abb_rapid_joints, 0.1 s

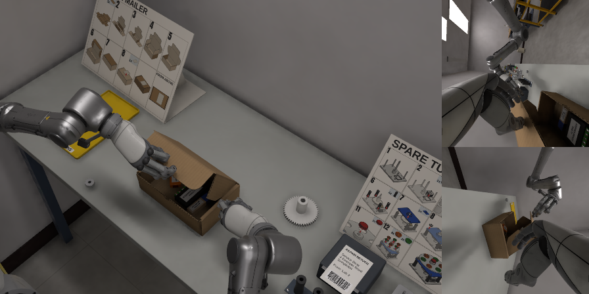R joints 17 38 -2 120 81 -72 -80, 611 -230 139, 66 27 -70, -23 96 15, 58, tips 13 14 134, 26 88 135, 7 88 135, -11 43 72. L joints 45 44 -46 130 62 -48 -43, 565 -14 205, 60 -39 -70, 39 91 -17, 30, tips 15 -27 134, 25 -74 135, 6 -73 135, -11 -43 71. Torso joints 763. Base. Camera 61 -630 1202, 49 42 -76, 65 -76 0
T_ROB_R: MoveAbsJ [17.4,38.0,-1.9,119.9,80.9,-72.4,-80.1], vmax, fine, tool0;
T_ROB_R: g_MoveTo 57.7;
T_ROB_R: Set_thumb [12.6,14.0,134.0];
T_ROB_R: Set_index [25.6,87.7,135.3];
T_ROB_R: Set_middle [6.9,88.0,135.2];
T_ROB_R: Set_ring [-10.9,43.5,71.7];
T_ROB_L: MoveAbsJ [44.9,44.0,-45.8,129.9,61.7,-48.0,-42.8], vmax, fine, tool0;
T_ROB_L: g_MoveTo 30.0;
T_ROB_L: Set_thumb [14.8,-27.3,133.7];
T_ROB_L: Set_index [25.4,-73.8,135.2];
T_ROB_L: Set_middle [6.4,-73.2,135.2];
T_ROB_L: Set_ring [-10.6,-43.3,71.3];
Set_torso [762.9];
Set_base [0.0,0.0,0.0];

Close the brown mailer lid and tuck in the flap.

T_ROB_R: MoveAbsJ [25.7,37.5,-4.0,110.8,84.5,-76.4,-74.8], vmax, fine, tool0;
T_ROB_R: g_MoveTo 76.8;
T_ROB_R: Set_thumb [10.6,3.0,134.0];
T_ROB_R: Set_index [25.6,98.7,135.3];
T_ROB_R: Set_middle [6.9,99.0,135.2];
T_ROB_R: Set_ring [-10.9,44.0,71.0];
T_ROB_L: MoveAbsJ [44.9,44.0,-45.8,129.9,61.9,-47.9,-42.9], vmax, fine, tool0;
T_ROB_L: Set_thumb [14.7,-27.1,133.7];
T_ROB_L: Set_index [25.6,-73.0,135.3];
T_ROB_L: Set_ring [-10.7,-43.5,71.2];
